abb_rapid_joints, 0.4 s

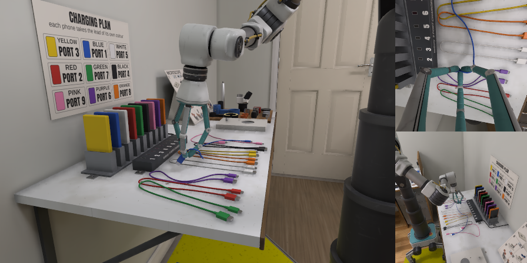R joints 46 33 -92 110 37 -83 -69, 448 -66 53, 15 -7 -99, -88 46 -16, 3, tips 0 -12 199, 6 2 200, -6 1 199. Torso joints 520. Base. Camera 214 562 286, 30 -92 -25, -95 -30 -2
MoveAbsJ [46.2,32.7,-92.1,110.2,36.6,-82.6,-68.7], vmax, fine, tool0;
g_MoveTo 3.4;
Set_thumb [0.0,-12.4,198.9];
Set_index [5.6,2.4,199.6];
Set_middle [-5.8,0.6,198.8];
Set_torso [520.2];
Set_base [0.0,0.0,0.0];

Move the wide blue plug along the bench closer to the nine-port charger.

MoveAbsJ [48.4,29.8,-83.5,100.5,58.2,-85.0,-69.9], vmax, fine, tool0;
g_MoveTo 1.0;
Set_thumb [0.0,-9.8,198.1];
Set_index [5.0,2.4,198.9];
Set_middle [-0.1,-5.3,195.6];
Set_base [0.1,-0.1,0.0];
